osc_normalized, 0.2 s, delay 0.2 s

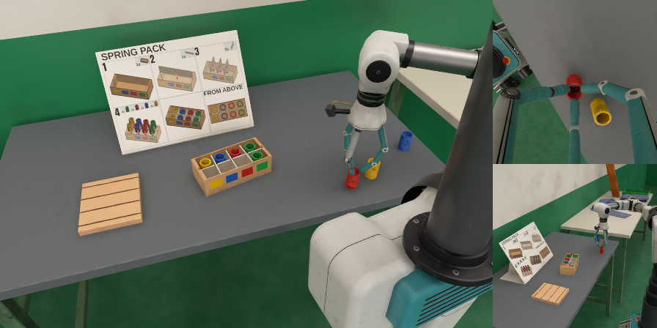R 419 -254 67, 0 0 -100, 45 -89 0, 18, tips 0 -15 198, 14 8 199, -13 7 199. Base. Camera -116 255 713, 69 -27 -67, -39 -92 -3

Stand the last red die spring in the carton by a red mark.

[0.111, 0.166, 0.136, 0.012, 0.010, 0.019, 0.96, 0.000, 0.000, 0.000, 0.000, 0.000, 0.000, 0.000, 0.000, 0.000, 0.000, 0.000, 0.000]
